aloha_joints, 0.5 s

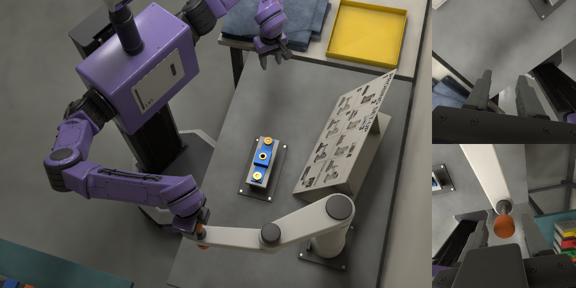R joints 133 36 62 69 -13 -128 48, 562 -266 1186, 0 0 -100, 42 -91 0, 56. L joints 127 86 79 135 -18 -136 -104, 330 300 1073, 0 0 -100, -44 -90 0, 40. Torso joints 735. Base. Camera 950 -423 2361, -38 27 -89, 73 68 -10
[2.221, 1.501, 1.381, 2.356, -0.316, -2.366, -1.811, 0.43, 2.313, 0.625, 1.088, 1.198, -0.231, -2.225, 0.846, 0.59, 0.735, 0.000, 0.000, 0.000]

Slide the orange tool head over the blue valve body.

[2.221, 1.501, 1.381, 2.356, -0.317, -2.366, -1.811, 0.43, 2.313, 0.627, 1.087, 1.204, -0.234, -2.220, 0.845, 0.17, 0.735, 0.000, 0.000, 0.000]
